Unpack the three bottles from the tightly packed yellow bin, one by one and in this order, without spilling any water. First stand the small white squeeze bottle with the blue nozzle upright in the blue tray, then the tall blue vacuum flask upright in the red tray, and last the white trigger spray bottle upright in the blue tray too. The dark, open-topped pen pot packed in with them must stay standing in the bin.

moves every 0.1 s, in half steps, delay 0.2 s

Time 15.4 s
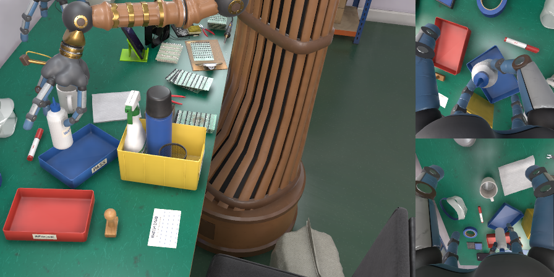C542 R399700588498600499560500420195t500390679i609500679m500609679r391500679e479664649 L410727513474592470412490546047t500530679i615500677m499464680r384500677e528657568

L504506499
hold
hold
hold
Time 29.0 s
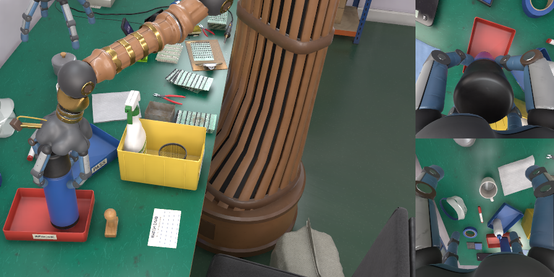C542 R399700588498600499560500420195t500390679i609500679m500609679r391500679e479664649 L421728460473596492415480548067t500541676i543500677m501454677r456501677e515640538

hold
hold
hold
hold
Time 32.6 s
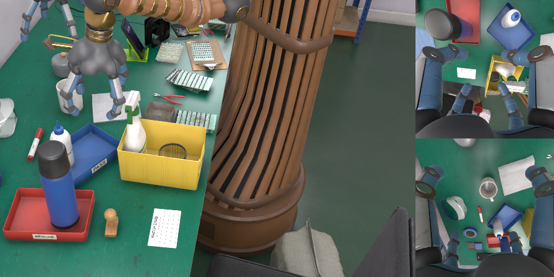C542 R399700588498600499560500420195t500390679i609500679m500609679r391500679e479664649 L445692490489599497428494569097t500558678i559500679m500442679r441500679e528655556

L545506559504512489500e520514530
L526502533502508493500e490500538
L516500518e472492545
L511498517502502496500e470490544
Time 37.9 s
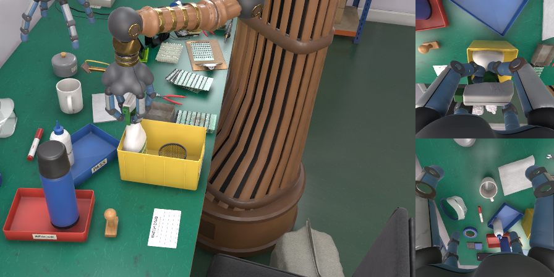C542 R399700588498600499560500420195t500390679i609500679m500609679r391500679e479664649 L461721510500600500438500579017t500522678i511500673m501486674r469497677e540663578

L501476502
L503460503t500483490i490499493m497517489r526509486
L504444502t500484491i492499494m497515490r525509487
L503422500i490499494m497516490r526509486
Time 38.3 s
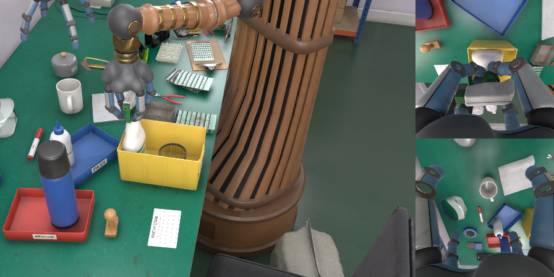C542 R399700588498600499560500420195t500390679i609500679m500609679r391500679e479664649 L461718510500600500438500578017t500522678i511500672m500486675r468498678e540663578

L501408502t500481489i488499492m497519487r530509484e460482505
L501406502t500479487i485499489m497522484r533508481e456478506
L501412502t500478486i484499488m497524483r534508479e448474513
L498416501i484499489m497523484e425458538
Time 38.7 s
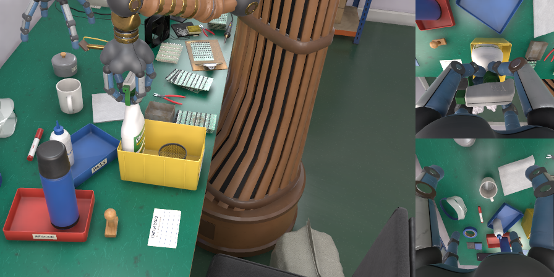C542 R399700588498600499560500420195t500390679i609500679m500609679r391500679e479664649 L461702510499600499438500579016t500522678i510500672m500487674r468498678e537661579

L478426514e408444552
L452438527e410438548
L432464534e415434549
L420494539i486499490r534509479e422430553
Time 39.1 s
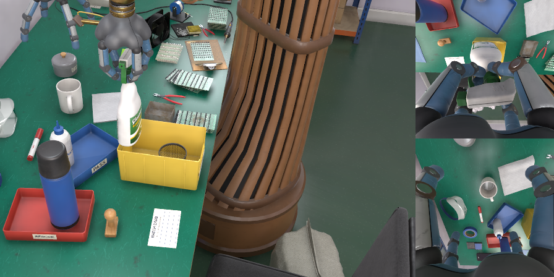C542 R399700588498600499560500420195t500390679i609500679m500609679r391500679e479664649 L458686512499600500438499578015t500522677i509500671m499487674r468498678e524654586

L422524541e444446540
L427542538e467468517
L437554530e481482503
L442558528e485486495
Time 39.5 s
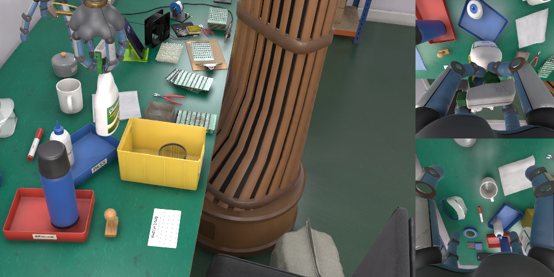C542 R399700588498600499560500420195t500390679i609500679m500609679r391500679e479664649 L441688520500600500438500578015t500521677i509499671m499487674r468498678e509642596

L453554525e488490492
L463544521t500478487i487500492m497522485r535510479e488492492
L476532515e491494492
L488524510e495496491
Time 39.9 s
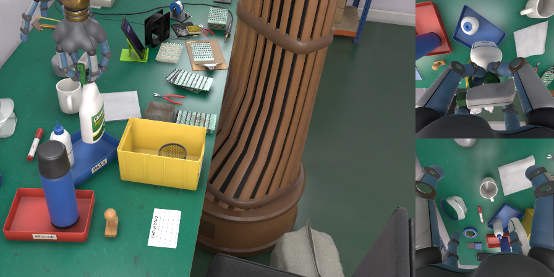C542 R399700588498600499560500420195t500390679i609500679m500609679r391500679e479664649 L429701525501600500438501578015t500521677i509499671m499487674r468498678e506639596

L497510505e496496493
Le495496494
L504494499
hold
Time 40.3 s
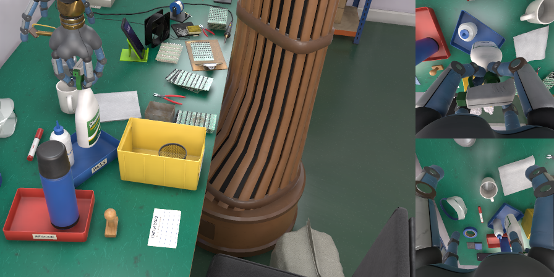C542 R399700588498600499560500420195t500390679i609500679m500609679r391500679e479664649 L426706527500600500438500578015t500522677i510500672m499487674r468499678e506639595

L503494500
hold
Li488499492m497521485r536510477
L503494500
hold
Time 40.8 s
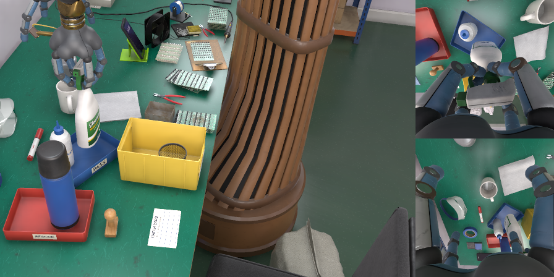C542 R399700588498600499560500420195t500390679i609500679m500609679r391500679e479664649 L426707527500600500438500578015t500522677i510500672m499487674r468499678e506639595

hold
L504510499
L506526500
L506540500i489500493r536511477
L503542500
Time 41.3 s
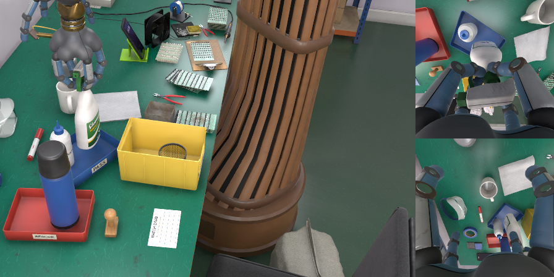C542 R399700588498600499560500420195t500390679i609500679m500609679r391500679e479664649 L426709527500600500438500578015t500522677i510500672m499487674r468499678e506639595

L503536500
L503526500
L503514500
L503506500i489500494m497520486
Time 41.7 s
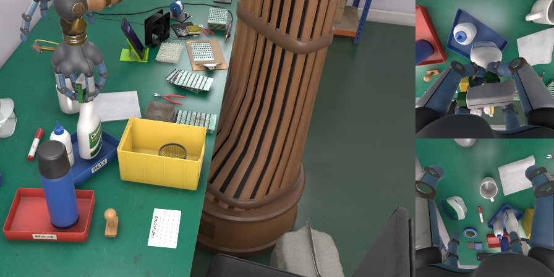C542 R399700588498600499560500420195t500390679i609500679m500609679r391500679e479664649 L426719527500600500438500578015t500522677i510500672m499487674r468499678e508641593

hold
hold
hold
hold
L503494500
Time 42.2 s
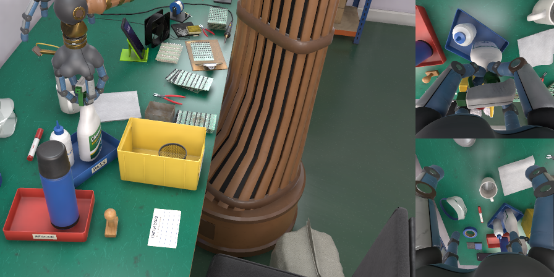C542 R399700588498600499560500420195t500390679i609500679m500609679r391500679e479664649 L426721527500600500438500578015t500521677i510500672m499487674r469499677e508641592

hold
hold
Li490500494m496519487r536512477
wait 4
L503498500t500484491i493500496m497514491r528507484
Lt500495498i498500499m499504498r509503497
Lt500501500i501500500m500499500r499500500
Lt500501500i501500500m500499500
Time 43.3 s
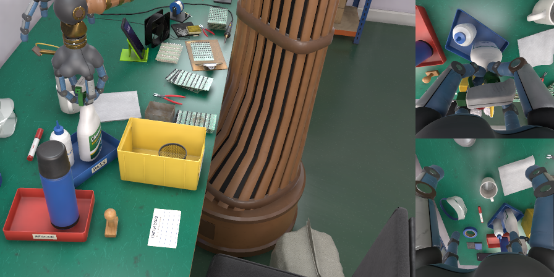C542 R399700588498600499560500420195t500390679i609500679m500609679r391500679e479664649 L426721527500600500438500578015t500522677i510500672m499487674r468499677e508641592

Lt500502500i502500500m500499500r499501500
Lt500502499i503500500m500498499r499501499
Lt500507500i511500502m500490501r494502500
Lt500515500i522500504m500477502r486502500
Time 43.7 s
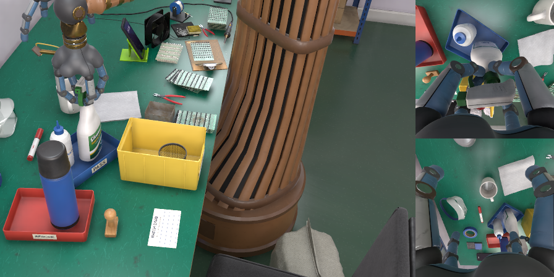C542 R399700588498600499560500420195t500390679i609500679m500609679r391500679e479664649 L426721527500600500438500578019t500524678i511500673m499485675r466498678e508641592

Lt500518501i527500505m500468503r482501501
Lt500514501i523500504m499468501
Li515500502m500481501r494500500
Lm500498501r501500500
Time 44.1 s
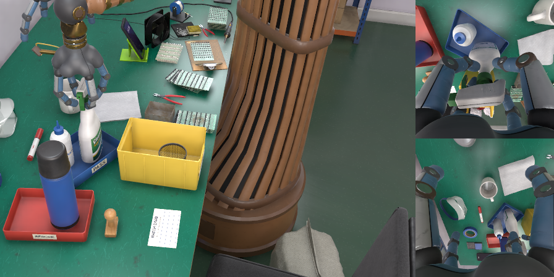C542 R399700588498600499560500420195t500390679i609500679m500609679r391500679e479664649 L426721527500600500438500578054t500538678i530500676m500465677r454500678e508641592

L504494499t500501500m500506501r503500500
L504482499i502501501m500507501r504500500
L504466502r504500500
L504446502r504500500
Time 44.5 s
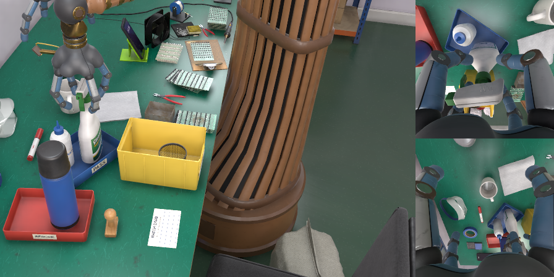C542 R399700588498600499560500420195t500390679i609500679m500609679r391500679e479664649 L426720527500600500438500578075t500545679i545499678m500450678r449500679e508641592

L503428500
L503412500
L508402501
L525404505
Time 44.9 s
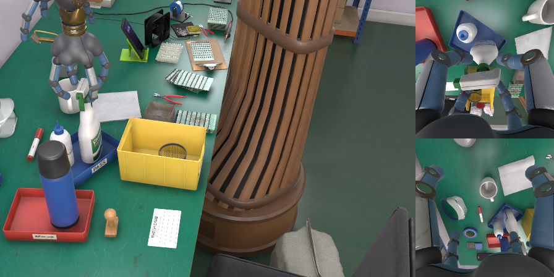C542 R399700588498600499560500420195t500390679i609500679m500609679r391500679e479664649 L426709527499600500438500579072t500545679i546500679m500454679r454500679e507640595

L546416514e500494524
L568436521e517506535
L580454526e519500550
L578468523e508486559
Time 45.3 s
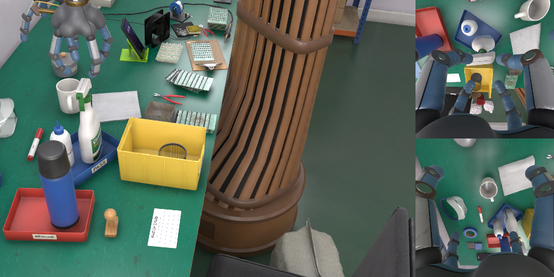C542 R399700588498600499560500420195t500390679i609500679m500609679r391500679e479664649 L429691528499600499438500579072t500545679i546500679m500454679r454500679e507638599

L564476519e496474556
L546484514e491470545
L532490510e488472532
L518494503e489482515
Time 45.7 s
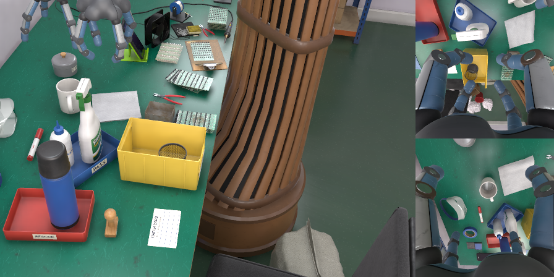C542 R399700588498600499560500420195t500390679i609500679m500609679r391500679e479664649 L446681533498600500438499579072t500545679i546500679m500454679r454500679e511637612

L508498501e491492502
hold
hold
hold
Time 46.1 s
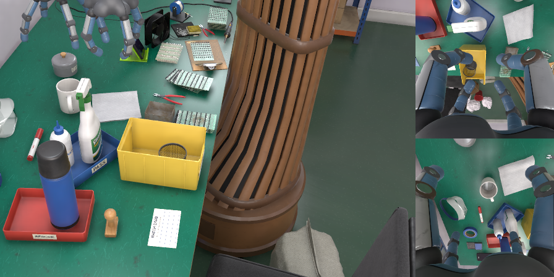C542 R399700588498600499560500420195t500390679i609500679m500609679r391500679e479664649 L450680534499600500438500578072t500545679i546500679m500454679r454500679e510634617

hold
L504500499
hold
hold
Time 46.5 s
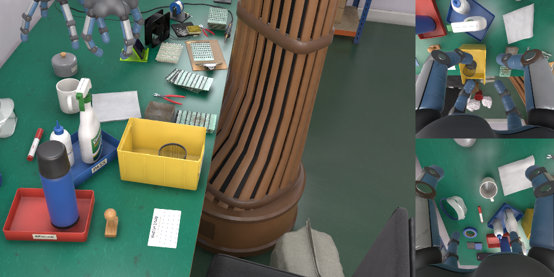C542 R399700588498600499560500420195t500390679i609500679m500609679r391500679e479664649 L450680534500600500438500578072t500545679i546500679m500454679r454500679e510634617

hold
hold
hold
hold
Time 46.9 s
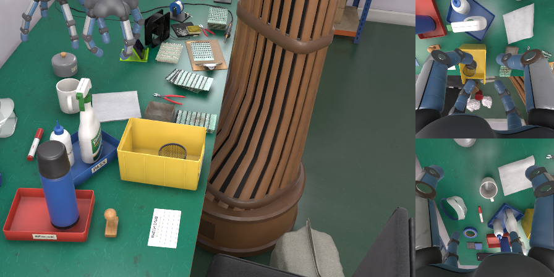C542 R399700588498600499560500420195t500390679i609500679m500609679r391500679e479664649 L450680534500600500438500578072t500545679i546500679m500454679r454500679e510634617

done
